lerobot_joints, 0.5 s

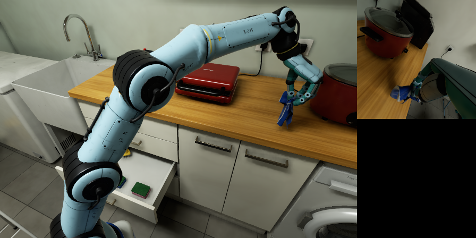R joints 80 26 5 57 -32 72 61, 302 -787 646, 0 0 -100, -71 -70 0, 0, tips 16 46 149, 26 62 150, 5 63 150, -15 57 144, -33 60 130. Camera -63 -197 1000, 73 -29 -62, -38 -92 -2
{"j1.pos": 79.5, "j2.pos": 25.6, "j3.pos": 5.5, "j4.pos": 57.3, "j5.pos": -31.9, "j6.pos": 71.6, "j7.pos": 60.9, "grip.pos": 0, "thumb_x.pos": 16.0, "thumb_y.pos": 45.9, "thumb_z.pos": 148.6, "index_x.pos": 26.0, "index_y.pos": 61.7, "index_z.pos": 149.9, "middle_x.pos": 4.7, "middle_y.pos": 62.9, "middle_z.pos": 149.7, "ring_x.pos": -15.0, "ring_y.pos": 57.4, "ring_z.pos": 144.2, "little_x.pos": -32.8, "little_y.pos": 59.5, "little_z.pos": 130.2}

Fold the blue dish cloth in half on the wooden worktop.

{"j1.pos": 76.4, "j2.pos": 19.8, "j3.pos": 10.1, "j4.pos": 66.6, "j5.pos": -34.4, "j6.pos": 66.6, "j7.pos": 68.4, "grip.pos": 0, "thumb_x.pos": 19.2, "thumb_y.pos": 65.5, "thumb_z.pos": 141.9, "index_x.pos": 24.4, "index_y.pos": 51.4, "index_z.pos": 145.6, "middle_x.pos": 4.9, "middle_y.pos": 57.6, "middle_z.pos": 146.5, "ring_x.pos": -15.0, "ring_y.pos": 57.8, "ring_z.pos": 144.2, "little_x.pos": -32.8, "little_y.pos": 60.0, "little_z.pos": 130.1}
